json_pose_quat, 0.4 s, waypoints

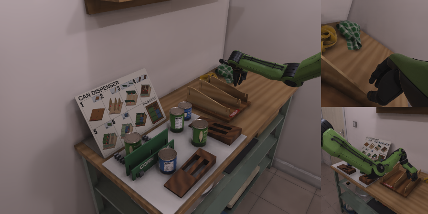R 444 -606 923, 2 -7 -100, -33 -94 6, 16, tips 15 31 124, 24 62 126, 6 62 125, -10 40 66. Base. Camera 356 743 1541, 34 -79 -52, -92 -38 -2
{"arm": {"position": [0.444, -0.606, 0.923], "rotation": [0.032, 0.985, -0.168, 0.017], "gripper": 0.016, "thumb": [0.015, 0.031, 0.124], "index": [0.024, 0.062, 0.126], "middle": [0.006, 0.062, 0.125], "ring": [-0.010, 0.040, 0.066]}, "base": [0.000, 0.000, 0.000]}

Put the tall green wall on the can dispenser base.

{"arm": {"position": [0.444, -0.605, 1.009], "rotation": [0.033, 0.985, -0.169, 0.017]}}
